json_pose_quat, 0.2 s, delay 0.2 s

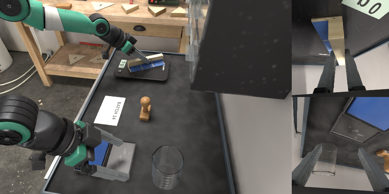R 304 -75 66, 57 24 -79, -38 92 0, 80. L 298 386 45, 60 36 -71, -51 86 0, 17. Camera 394 -286 491, -10 71 -70, 99 15 1
{"right": {"position": [0.304, -0.075, 0.066], "rotation": [0.319, -0.184, 0.928, 0.064], "gripper": 0.080}, "left": {"position": [0.298, 0.386, 0.045], "rotation": [0.365, -0.242, 0.893, 0.101], "gripper": 0.017}}

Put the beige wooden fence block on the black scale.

{"left": {"position": [0.297, 0.386, 0.045], "gripper": 0.032}}
